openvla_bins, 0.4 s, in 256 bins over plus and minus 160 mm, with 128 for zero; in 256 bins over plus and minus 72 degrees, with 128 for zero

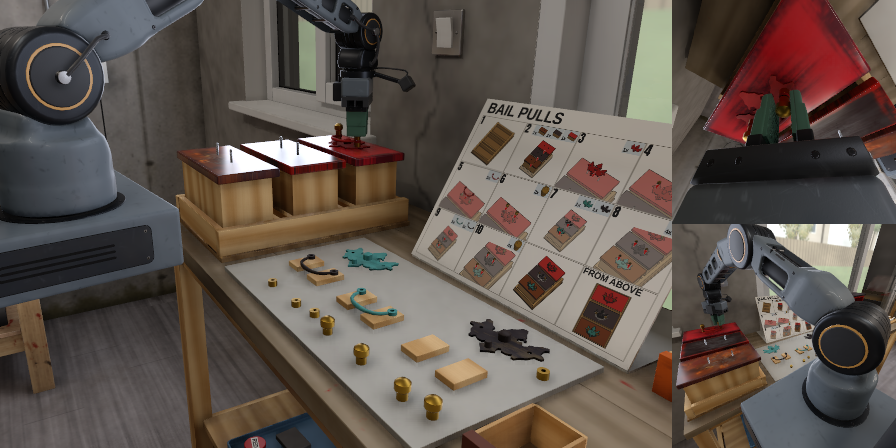R 43 -192 1163, 0 95 32, -15 32 -94, 17. Base. Camera 376, 0 -95 -32

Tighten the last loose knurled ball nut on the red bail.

128 128 128 128 215 157 1 128 128 128
